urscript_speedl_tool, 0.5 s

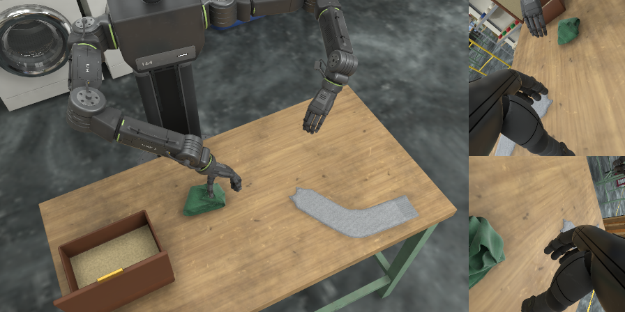R -73 1198 745, 3 91 -41, 85 20 50, 64, tips 13 1 104, 18 78 105, 4 78 105, -11 78 102, -24 79 90. L 220 1141 969, 0 100 0, 64 0 77, 79, tips 13 7 104, 18 -85 105, 3 -85 105, -11 -86 102, -23 -84 88. Base. Camera 1309, -2 81 59, 100 3 0

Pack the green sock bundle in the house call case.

speedl(in_tool([0.058, 0.007, -0.032, -0.03, 0.72, 0.38]), a=5) # right
rq_move(51) # right
set_thumb([0.000, 0.000, 0.000]) # right
set_index([0.000, 0.000, 0.000]) # right
set_middle([0.000, 0.000, 0.000]) # right
set_ring([0.000, 0.000, 0.000]) # right
set_little([0.000, 0.000, 0.000]) # right
speedl(in_tool([0.000, 0.000, 0.000, 0.00, 0.00, 0.00]), a=5) # left
rq_move(5) # left
set_thumb([0.000, 0.000, 0.000]) # left
set_index([0.000, 0.000, 0.000]) # left
set_middle([0.000, 0.000, 0.000]) # left
set_ring([0.000, 0.000, 0.000]) # left
set_little([0.000, 0.000, 0.000]) # left
set_base([0.000, 0.000, 0.000])
